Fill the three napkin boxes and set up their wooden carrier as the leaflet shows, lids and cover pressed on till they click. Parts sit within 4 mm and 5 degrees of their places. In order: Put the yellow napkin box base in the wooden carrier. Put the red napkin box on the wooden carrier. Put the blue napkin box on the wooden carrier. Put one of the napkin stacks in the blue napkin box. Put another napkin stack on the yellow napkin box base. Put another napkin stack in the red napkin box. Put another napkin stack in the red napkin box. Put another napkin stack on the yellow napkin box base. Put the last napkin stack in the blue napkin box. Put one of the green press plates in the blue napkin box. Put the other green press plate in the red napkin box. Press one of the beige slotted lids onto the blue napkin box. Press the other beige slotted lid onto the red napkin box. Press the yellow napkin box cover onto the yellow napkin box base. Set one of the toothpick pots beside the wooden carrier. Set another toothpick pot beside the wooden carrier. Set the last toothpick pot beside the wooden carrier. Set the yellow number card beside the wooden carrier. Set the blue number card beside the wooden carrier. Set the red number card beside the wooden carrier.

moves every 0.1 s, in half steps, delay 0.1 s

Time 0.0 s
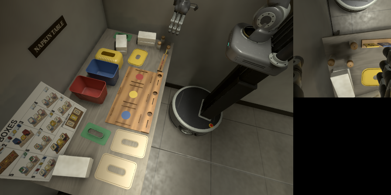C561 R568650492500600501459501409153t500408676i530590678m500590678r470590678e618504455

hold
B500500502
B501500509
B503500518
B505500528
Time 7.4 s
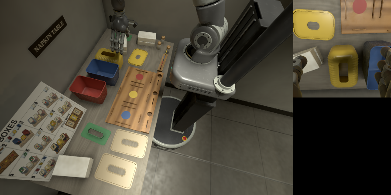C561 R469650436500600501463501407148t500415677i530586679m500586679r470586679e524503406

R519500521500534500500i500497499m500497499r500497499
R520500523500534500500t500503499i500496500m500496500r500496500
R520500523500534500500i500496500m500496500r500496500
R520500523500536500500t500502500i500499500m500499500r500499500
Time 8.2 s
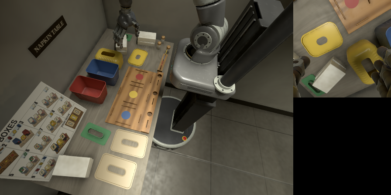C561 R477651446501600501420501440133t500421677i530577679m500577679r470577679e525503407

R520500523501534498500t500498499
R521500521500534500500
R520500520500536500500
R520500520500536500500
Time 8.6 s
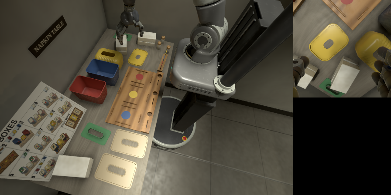C561 R481651451501600501407501464136t500419676i530578678m500578678r470578678e526503407

R517500520500534500500
R519500521500534500500
R519500521500534500500
R519500521500534500500
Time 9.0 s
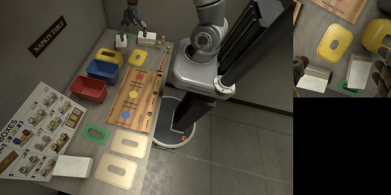C561 R485651456501600500400501490136t500419676i530578678m500578678r470578678e525503408

R521500521500534500500
R521500521500534500500
R519502521500534500500
R516500519500530500500
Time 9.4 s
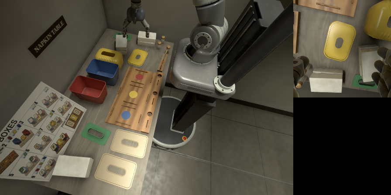C561 R490651461501600500401501517136t500419676i530578678m500578678r470578678e525504409

R514500515501522498500
R508500509501516498500
R505500507500510500500
hold
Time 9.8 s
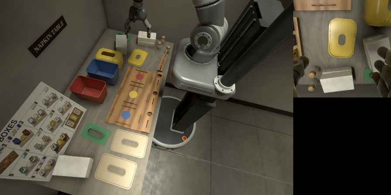C561 R492651464501600500406501533136t500419676i530578678m500578678r470578678e525504410

hold
R500500500500500500500
hold
hold
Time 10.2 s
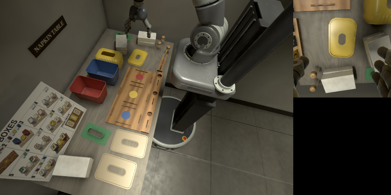C561 R492651465501600499406501534136t500419676i530578678m500578678r470578678e525504410

R500508500e495508496
R500520500e495522496
R498534499e498534499
R500546500e496542502
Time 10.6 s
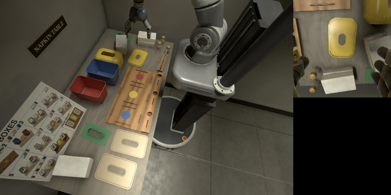C561 R492654465501600499406501534136t500419676i530578678m500578678r470578678e524509410

R501548498e496544505
R500542500e499540502
R500540500e500540500
R500540500e500540500
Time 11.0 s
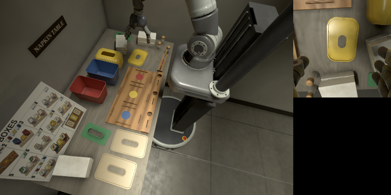C561 R492664465501600499406501534136t500419676i530578678m500578678r470578678e523518410

R500538500e501538498
R500538500e501538498
R500538500e501540498
R500540500e501540498
